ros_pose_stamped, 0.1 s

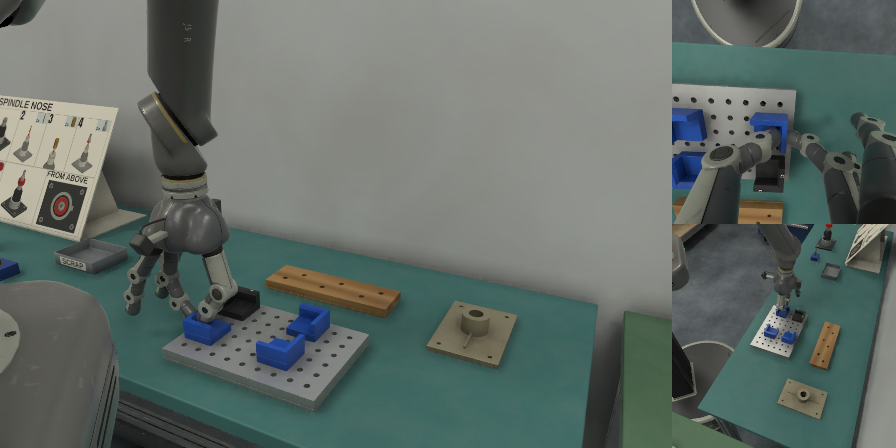R 516 -151 53, 0 0 -100, 66 76 0, 4, tips 0 -16 175, 30 95 176, 0 11 178, -30 95 176. Base. Camera -211 -174 453, 91 -23 -35, -25 -97 1
pose: {position: {x: 0.5160, y: -0.1507, z: 0.0533}, orientation: {x: -0.350, y: -0.937, z: 0.000, w: 0.001}}
gripper: {position: 0.0035}
thumb: {thumb_x: 0.0000, thumb_y: -0.0155, thumb_z: 0.1752}
index: {index_x: 0.0303, index_y: 0.0952, index_z: 0.1759}
middle: {middle_x: 0.0000, middle_y: 0.0113, middle_z: 0.1778}
ring: {ring_x: -0.0303, ring_y: 0.0949, ring_z: 0.1764}
base: {forward: 0.0000, left: 0.0000, turn_left: 0.000}

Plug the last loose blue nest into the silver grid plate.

pose: {position: {x: 0.5161, y: -0.1508, z: 0.0540}, orientation: {x: -0.350, y: -0.937, z: 0.000, w: 0.001}}
gripper: {position: 0.0057}
thumb: {thumb_x: 0.0000, thumb_y: -0.0181, thumb_z: 0.1752}
index: {index_x: 0.0303, index_y: 0.0949, index_z: 0.1760}
middle: {middle_x: 0.0000, middle_y: 0.0129, middle_z: 0.1779}
ring: {ring_x: -0.0303, ring_y: 0.0945, ring_z: 0.1766}
